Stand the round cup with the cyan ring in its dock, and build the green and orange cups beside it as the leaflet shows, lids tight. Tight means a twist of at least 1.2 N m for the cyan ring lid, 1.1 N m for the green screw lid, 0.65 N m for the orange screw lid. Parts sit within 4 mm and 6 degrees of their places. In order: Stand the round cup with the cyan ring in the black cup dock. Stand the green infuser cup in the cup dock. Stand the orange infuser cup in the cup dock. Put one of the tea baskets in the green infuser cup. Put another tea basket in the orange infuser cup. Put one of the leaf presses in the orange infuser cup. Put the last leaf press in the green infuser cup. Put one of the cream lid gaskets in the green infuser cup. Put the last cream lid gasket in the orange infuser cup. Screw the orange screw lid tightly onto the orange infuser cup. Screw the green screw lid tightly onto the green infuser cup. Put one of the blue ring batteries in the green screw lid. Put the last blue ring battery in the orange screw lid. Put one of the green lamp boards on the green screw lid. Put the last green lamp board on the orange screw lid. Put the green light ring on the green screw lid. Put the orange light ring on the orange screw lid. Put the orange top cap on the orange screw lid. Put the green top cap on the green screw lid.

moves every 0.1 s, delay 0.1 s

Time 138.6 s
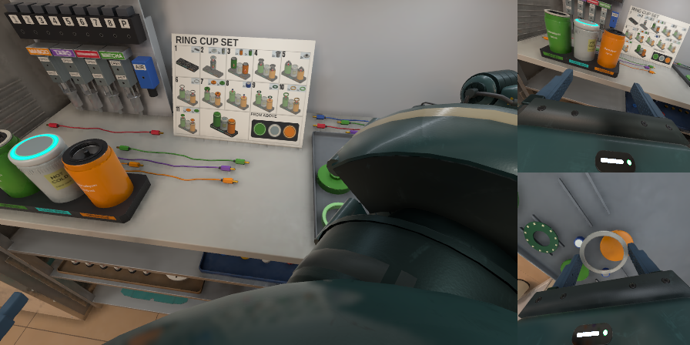C545 R596601343499600497549503587083e613534271 L403589277499516599600501501105e393556150 E452546

R435488497e499500524
R434488499e498500532
R433490500501500502500e494502541
R433490500e491504547
R433487500e488505552
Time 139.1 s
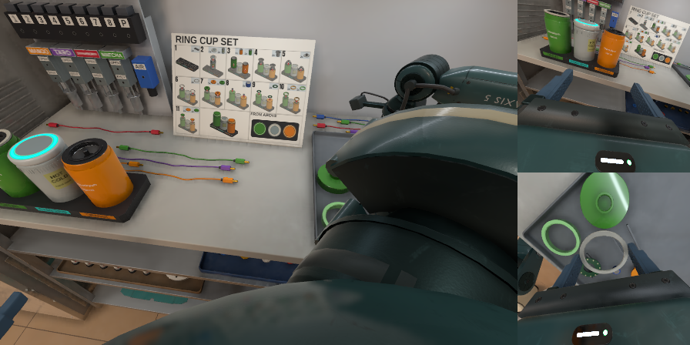C545 R561595342498600498549503587083e612533284 L403588277499516599600501501105e393556150 E452546

R434487499
R435488499500500502500
R436489498
R438489498
R438488497501500501500
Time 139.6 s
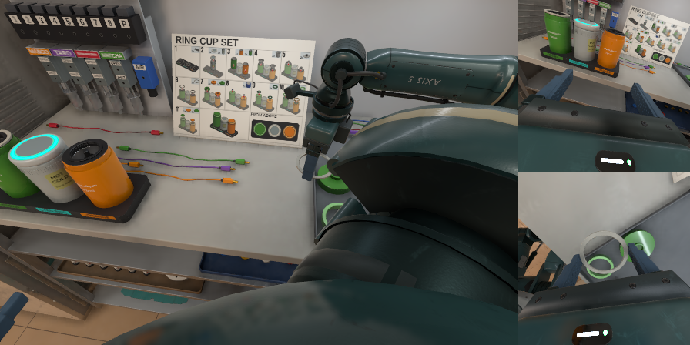C545 R527589341496600498549504587083e601536314 L403589277499516599600501501105e393556150 E452546

R438488498501500502500
R437487498
R436486499
R435485499501500501500
R435486499501500502500e435497527
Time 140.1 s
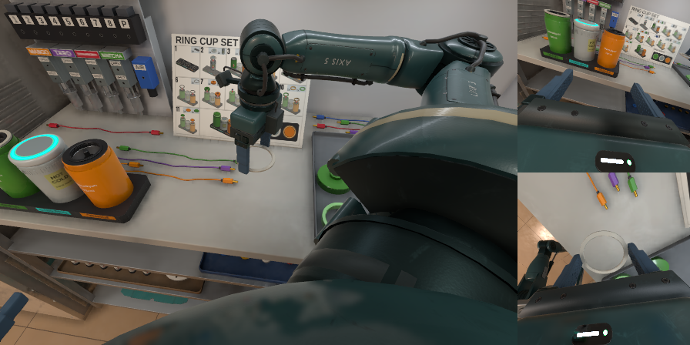C545 R494583341494600499549504587083e573539341 L403589277499516599600501501105e393556150 E452546

R435487499e436494519 Le499499500
R436488499
R436489500501500501500
R435488500501500502500
R434491501
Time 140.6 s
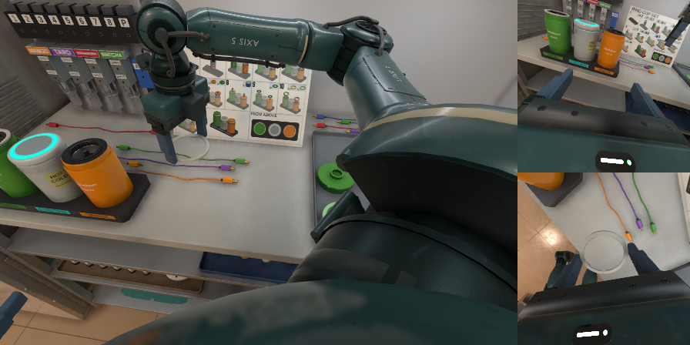C545 R461575340493600500549504587083e539536350 L403588277499516599600501501105e393556150 E452546

R434493501
R434497501501500501500
R436500500
R444503501
R454504501501499502500
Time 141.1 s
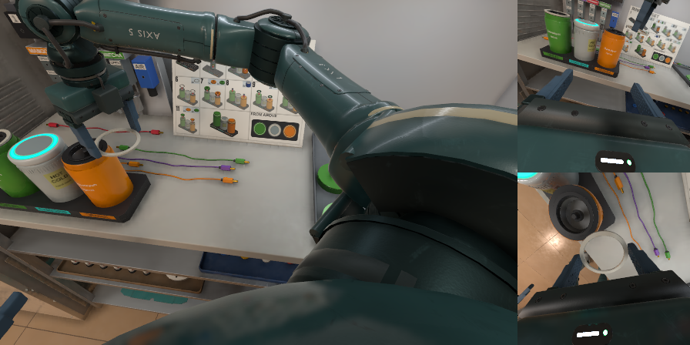C545 R426572340492600500549504587083e506533344 L403588277499516599600501501105e393556150 E452546

R468504502
R480504502
R491503502
R497501501
hold
